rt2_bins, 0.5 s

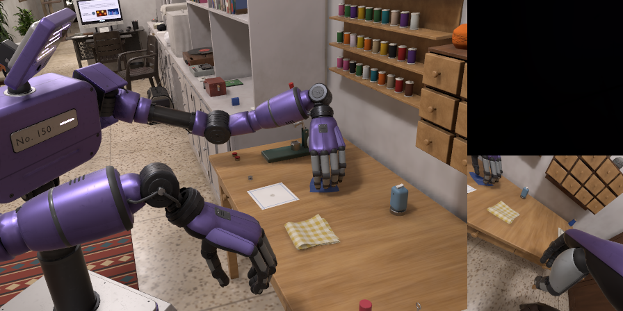R 971 -125 147, 0 0 -100, 82 57 0, 46, tips 27 46 218, 37 118 220, 7 118 219, -22 119 212, -49 122 191. L 926 610 48, 4 0 -100, -40 92 -1, 70, tips 26 -34 218, 37 -130 220, 7 -130 219, -22 -131 213, -48 -134 191. Camera 1422 -812 860, -48 77 -42, 86 50 -9

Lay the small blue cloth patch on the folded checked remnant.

0 128 128 128 128 128 128 185 128 128 128 128 128 128 128 128 128 128 128 128 128 128 128 128 127 121 128 128 128 148 128 128 128 128 128 128 128 128 128 128 128 128 128 128 128
